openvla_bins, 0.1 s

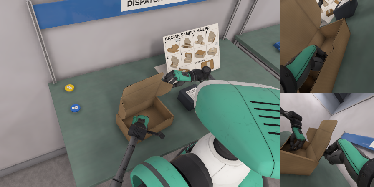R 136 -29 1128, -75 56 36, -61 -39 -68, 0, tips 14 47 122, 23 50 125, 5 50 125, -13 51 122, -28 53 109. L 15 185 1098, -4 55 83, -19 81 -55, 0, tips 14 -48 122, 23 -48 125, 4 -48 124, -13 -51 122, -28 -53 110. Base. Camera 1834, 7 -67 -74

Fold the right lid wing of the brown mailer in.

128 131 126 128 132 132 0 128 128 128 128 128 128 128 128 128 128 128 128 128 128 128 128 128 128 128 128 128 0 128 128 128 128 128 128 128 128 128 128 128 128 128 128 128 128 128 128
